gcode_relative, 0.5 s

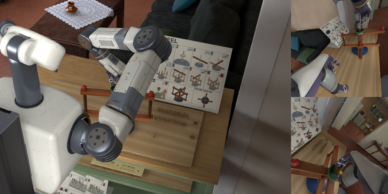R 492 -63 957, 1 0 -100, 7 -100 0, 18, tips 9 30 123, 25 62 125, 6 64 125, -10 42 56, -22 41 51. L 457 253 930, -21 -27 -94, -79 62 0, 46, tips 15 -5 125, 15 -89 126, 6 -43 74, -10 -40 66, -21 -39 59. Base. Camera -631 -614 1928, 72 28 -64, 40 -92 6

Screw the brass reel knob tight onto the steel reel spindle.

T1 G91 G1 X-0.1 Y-0.9 Z0.2 A-0.2 B0.1 C-14.3 S2.4
T1 M100 (thumb) 2.7 2.2 -1.9
T1 M100 (index) -0.8 -3.0 -1.6
T1 M100 (middle) 0.3 -0.3 0.4
T2 G91 G1 X0.0 Y0.0 Z0.0 A0.0 B0.0 C0.0 S45.4
